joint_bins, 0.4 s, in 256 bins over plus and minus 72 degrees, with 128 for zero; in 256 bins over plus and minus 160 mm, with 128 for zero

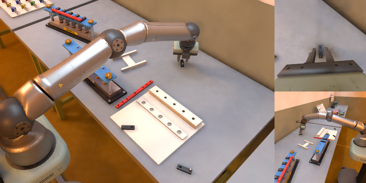R joints -3 72 -25 38 46 63 -64, 822 -3 30, 27 26 -93, 69 -72 0, 30. Torso joints 529. Camera 24 -570 782, 46 52 -72, 75 -66 -1

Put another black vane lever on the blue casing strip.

128 131 128 125 128 128 129 70 128
